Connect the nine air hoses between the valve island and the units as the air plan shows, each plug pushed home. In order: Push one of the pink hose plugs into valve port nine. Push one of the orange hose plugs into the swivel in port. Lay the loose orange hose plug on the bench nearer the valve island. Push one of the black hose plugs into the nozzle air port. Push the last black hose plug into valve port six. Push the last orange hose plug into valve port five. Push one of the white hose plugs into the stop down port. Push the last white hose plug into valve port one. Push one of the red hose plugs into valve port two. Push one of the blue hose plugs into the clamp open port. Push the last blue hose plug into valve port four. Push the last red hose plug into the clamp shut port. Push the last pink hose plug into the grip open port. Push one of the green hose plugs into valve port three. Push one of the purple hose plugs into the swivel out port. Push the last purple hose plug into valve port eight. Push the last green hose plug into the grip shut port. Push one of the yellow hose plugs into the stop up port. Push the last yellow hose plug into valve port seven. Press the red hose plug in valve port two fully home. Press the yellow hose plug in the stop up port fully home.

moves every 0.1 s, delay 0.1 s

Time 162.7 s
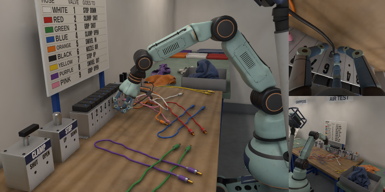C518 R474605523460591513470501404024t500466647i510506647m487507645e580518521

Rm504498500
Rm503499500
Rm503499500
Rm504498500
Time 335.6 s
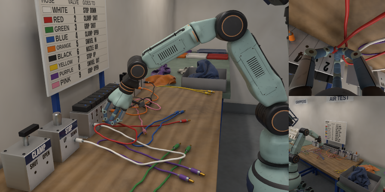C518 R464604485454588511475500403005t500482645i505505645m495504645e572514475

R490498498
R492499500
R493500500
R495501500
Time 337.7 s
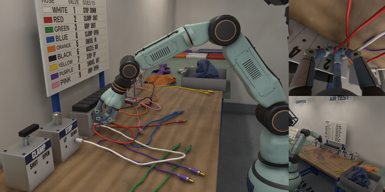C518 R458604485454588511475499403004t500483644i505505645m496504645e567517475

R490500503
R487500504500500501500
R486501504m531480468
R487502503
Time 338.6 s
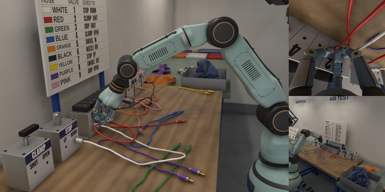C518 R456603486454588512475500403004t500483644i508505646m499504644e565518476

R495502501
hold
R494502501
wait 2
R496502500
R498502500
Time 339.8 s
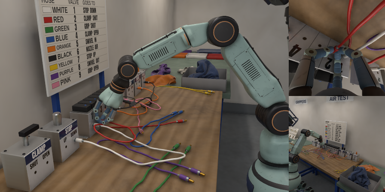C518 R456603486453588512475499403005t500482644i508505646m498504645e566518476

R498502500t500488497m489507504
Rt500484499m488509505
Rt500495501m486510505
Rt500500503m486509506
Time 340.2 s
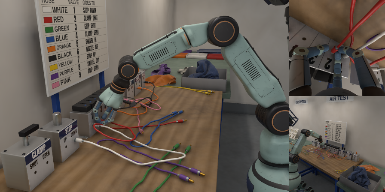C518 R456603486453588511475499403021t500465642i510507647m496507646e566518476

Rt500505502m485507506
Rm485504506
Ri500499500m486501505
Ri500498500m487498504
Ri500499500m488496503
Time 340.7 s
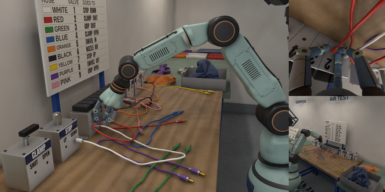C518 R456603485453588511475499403018t500470644i510506646m494508648e566518476

Rm489494502
R497499501i501501500m490493501
R499492501m491493500
R504483500m492494499
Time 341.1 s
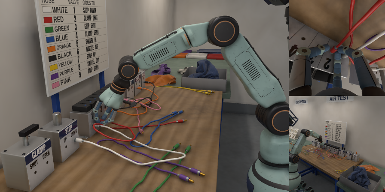C518 R456603485453588511475499403016t500470644i510505646m494504647e567517476

R518472495m492499500
R533466490m496505501
R541467487t500499501m503506501
R538474488t500497502
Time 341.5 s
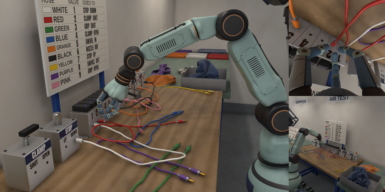C518 R466591482453587512475499403020t500470644i511506646m488503646e581509474

R525480492m503501500
R512485496t500498501
R504492499t500499501
hold
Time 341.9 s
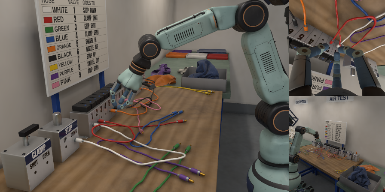C518 R475583479453587512475499403021t500467646i511506646m491505647e589506474

hold
hold
B500501500
B500505500
B500511500
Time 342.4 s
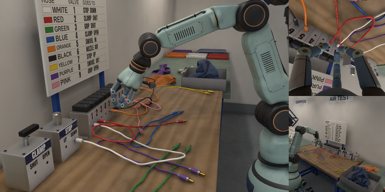C518 R476583479453588511475499403021t500467647i511506646m491505647e588506473

B500517500
B501522500
B501525500
B501529500
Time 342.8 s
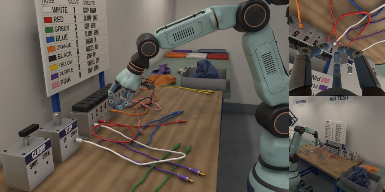C518 R473583472453588511475499403021t500467647i511506646m491505647e586506465

B500532500
B500535500
B501536500
B501536500
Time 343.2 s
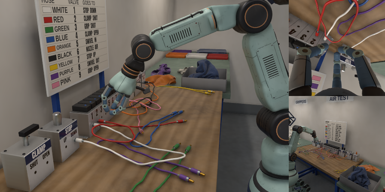C518 R469583458453588511475499403021t500467647i511506646m491505647e581506451

B501535500
B500534500
B500532500
B501528500
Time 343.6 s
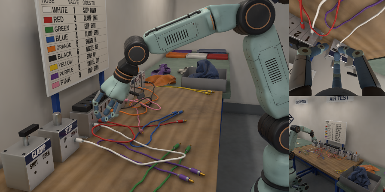C518 R464583444453588512475499403021t500467647i511506646m491505647e577506437

B501524500
B500520500
R501500500 B500515500
B500509500
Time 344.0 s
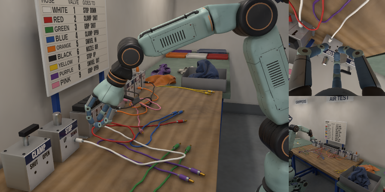C518 R461583434453588512475499403021t500467647i511506646m491505647e574506428

hold
hold
hold
hold
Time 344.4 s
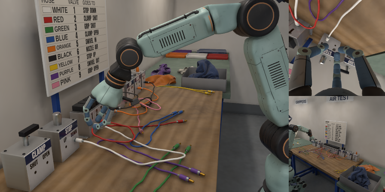C518 R461583433453588511475499403021t500467647i511506646m491505647e574506428

hold
R505497506500502500500
R511495515500505500500
R521497529500513500500
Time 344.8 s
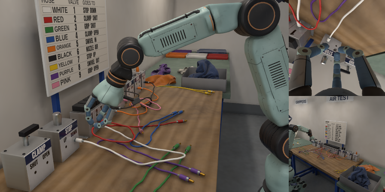C518 R463582436454588513471499404021t500467647i511506646m491505647e576505428

R529501541500523500500
R533503547499530500500
R534505549499533499500
R534506551500534499500
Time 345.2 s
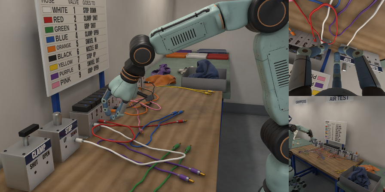C518 R477583455462588529436498423021t500467647i511506646m491505647e583503428

R534507552500535499500
R534508551500536499500
R534509551500536499500
R534509551500535500500
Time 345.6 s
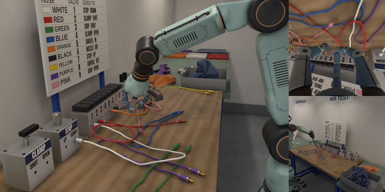C518 R492586478482589543406497465021t500467647i511506646m491505647e582503429

R534510552501535500500
R534511552501535499500
R534512552500535499500
R534512551500534500500
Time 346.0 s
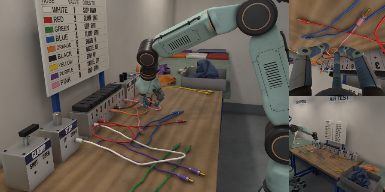C518 R507591500505589546401497516021t500467647i511506646m491505647e576505433

R535513552501534500500
R535515551501532500500
R534517550500530500500
R530518544500525500500
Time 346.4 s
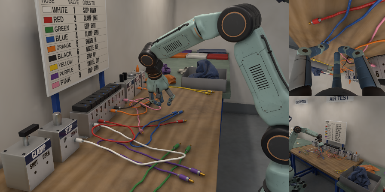C518 R521596519523589539416497555021t500467647i511506646m491505647e570509441

R526518537501519500500
R518516524501510500500
R509512512501504500500
R503507504
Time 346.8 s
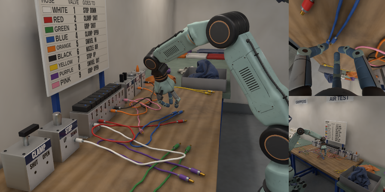C518 R531604533531589533432497573021t500467647i511506646m491505647e564515452

hold
hold
hold
hold
R489503492500499499500
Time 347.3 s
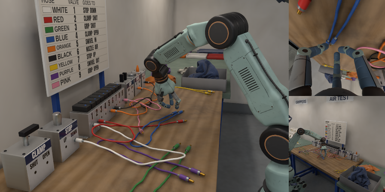C518 R531604533531589533432496573021t500467647i511506646m491505647e564515452

R478507483501499499500
R472508479501499499500
R474509481501499499500
R484512488
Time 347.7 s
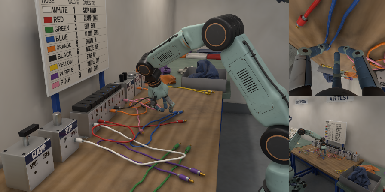C518 R521607526532588535431496572021t500467647i511506646m491505647e560517451

R495515496
R500511500
R501506500
R505502502
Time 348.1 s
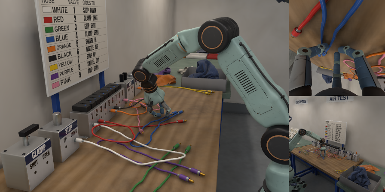C518 R519612525532588535431496572021t500467647i510506646m491505647e558519452

R509501504
R511501506i501499501
R511500506i501499502
R511500506i502499503
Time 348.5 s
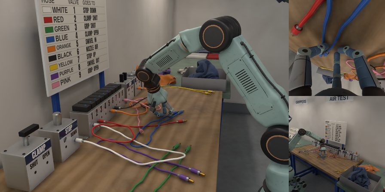C518 R523612527532588535431496572020t500467647i509505646m491505647e560518452

R511500506i503500503
R511501507i505501503
R510501507i506503502
R509501508i507504501
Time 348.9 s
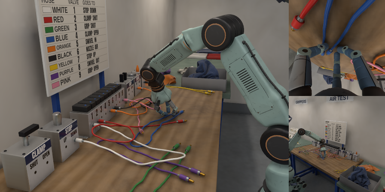C518 R528612529532588535431496572020t500467647i509504647m491505647e562517452

R509502509i508505500
R509502510i507506500
R508501509i505505500
R505501506i503504502
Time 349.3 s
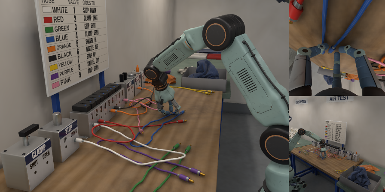C518 R531612533532588535431496572023t500467647i513508645m491505647e563517454

Ri499501503
Ri492496501
Ri492494500
Ri493492500
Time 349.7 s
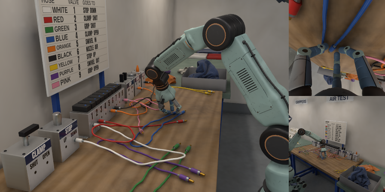C518 R532612534532588535431496572019t500467647i507506647m491505647e563517454

Ri498496500
Ri503501500
Ri504503500
Ri504503500
